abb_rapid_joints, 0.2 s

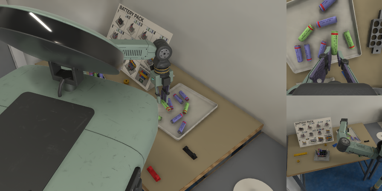R joints -48 110 94 106 67 80 -102, 692 -62 62, -6 -7 -100, -73 68 0, 17. Torso joints 618. Base. Camera -229 -298 925, 70 25 -67, 33 -94 0
MoveAbsJ [-48.2,109.6,94.3,106.3,67.1,79.6,-102.0], vmax, fine, tool0;
g_MoveTo 16.6;
Set_torso [617.9];
Set_base [0.0,0.0,0.0];

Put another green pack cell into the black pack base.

MoveAbsJ [-48.3,110.0,93.8,106.0,66.5,80.1,-101.8], vmax, fine, tool0;
g_MoveTo 0.0;
